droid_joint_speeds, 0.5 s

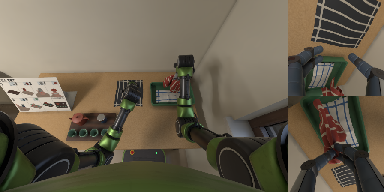R joints -1 20 102 -11 -82 -166, 627 -227 992, 1 0 -100, -97 26 -1, 0, tips 0 -6 146, 12 4 147, -12 4 147. L joints -25 -4 115 -33 -61 -135, 538 77 934, 34 -6 -94, 91 25 32, 54, tips 0 36 146, 12 -35 147, -12 -35 147. Torso joints 667. Base. Camera 100 1 1655, 48 1 -88, 2 -100 0

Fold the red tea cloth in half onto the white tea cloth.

[-0.06, 0.00, 0.27, -0.05, -0.10, 0.07, 1.00, 0.000, 0.000, 0.000, 0.000, 0.000, 0.000, 0.000, 0.000, 0.000, -0.04, -0.30, 0.09, -0.44, 0.47, 0.89, 0.59, 0.000, -0.002, 0.000, 0.000, 0.000, 0.000, 0.000, 0.000, 0.000, 0.000, 0.000, 0.000, 0.000]
